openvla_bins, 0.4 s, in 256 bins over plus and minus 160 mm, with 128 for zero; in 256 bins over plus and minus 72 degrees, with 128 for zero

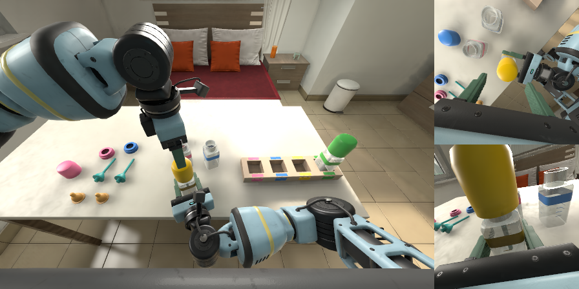R -104 117 507, -37 -57 73, 93 -28 25, 51. L -100 14 372, 0 66 75, 41 68 -60, 76. Base. Head 0 49. Camera 510, 0 -66 -75

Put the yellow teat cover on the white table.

128 128 128 128 128 128 93 128 153 155 128 128 128 175 128 128 128 128 128
